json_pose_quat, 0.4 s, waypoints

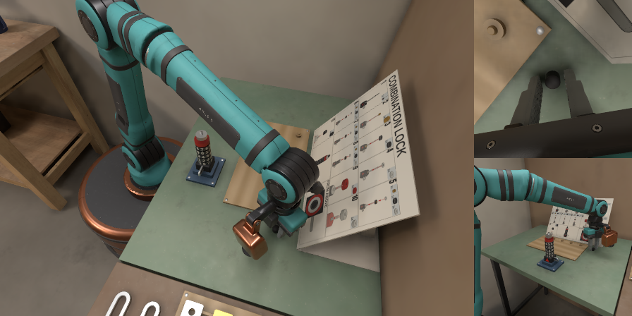R 523 -480 17, -1 0 -100, 56 -83 0, 28. Camera 406 -769 655, 4 63 -78, 100 -6 0
{"arm": {"position": [0.523, -0.480, 0.017], "rotation": [0.001, 0.956, 0.294, -0.003], "gripper": 0.028}}

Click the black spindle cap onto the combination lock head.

{"arm": {"position": [0.523, -0.480, 0.016], "gripper": 0.013}}
